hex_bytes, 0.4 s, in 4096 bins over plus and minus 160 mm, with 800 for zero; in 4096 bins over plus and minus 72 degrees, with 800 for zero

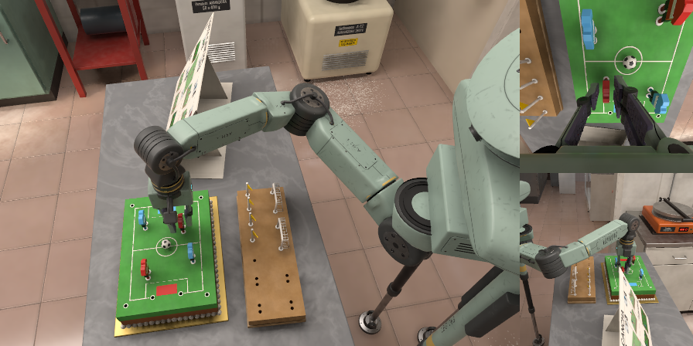R -187 796 483, 0 100 0, -99 0 -14, 24. Base. Camera 907, 0 79 62, 100 0 0

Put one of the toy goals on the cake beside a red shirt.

80980D6F0800800800B6B800800800
